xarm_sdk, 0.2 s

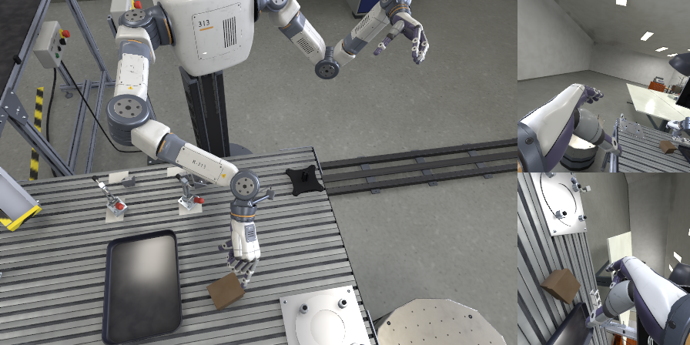R 745 -270 189, 4 -60 -80, 100 6 1, 70, tips 15 -12 123, 15 104 124, 6 43 74, -10 40 66, -22 39 60. L 502 387 450, 41 -78 -47, -89 -23 -39, 96, tips 15 12 123, 21 -106 124, 4 -106 125, -13 -107 122, -28 -104 102. Base. Camera 990 -350 1001, -48 29 -83, 49 87 2
right.set_servo_cartesian([744.9, -270.5, 188.7, 179.2, 37.0, 92.8])
right.set_gripper_position(623)
right.move_thumb(14.9, -11.7, 123.2)
right.move_index(14.8, 104.3, 124.1)
right.move_middle(6.3, 43.1, 74.0)
right.move_ring(-9.9, 40.4, 66.0)
right.move_little(-21.6, 39.0, 59.5)
left.set_servo_cartesian([502.3, 387.1, 450.2, -140.3, -52.4, -108.6])
left.set_gripper_position(850)
left.move_thumb(15.0, 12.0, 123.1)
left.move_index(21.1, -105.6, 124.2)
left.move_middle(4.0, -106.2, 125.3)
left.move_ring(-12.6, -106.9, 121.5)
left.move_little(-28.1, -104.4, 102.2)
base.move(0.0, 0.0, 0.0)

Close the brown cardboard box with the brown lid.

finish()
